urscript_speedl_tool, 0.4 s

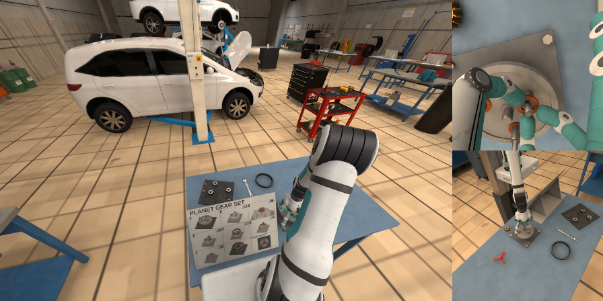R 353 811 447, 0 100 0, -57 0 82, 20, tips 0 -18 133, 98 -32 140, 11 15 133, -11 15 133, -98 -32 140. Base. Camera 883, 0 63 78, 100 0 0

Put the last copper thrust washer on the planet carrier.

speedl(in_tool([0.001, 0.004, 0.008, 0.00, 0.00, 0.00]), a=5)
rq_move(248)
set_thumb([0.000, 0.000, 0.000])
set_index([0.000, 0.000, 0.000])
set_middle([0.000, 0.000, 0.000])
set_ring([0.000, 0.000, 0.000])
set_little([0.000, 0.000, 0.000])
set_base([0.000, 0.000, 0.000])
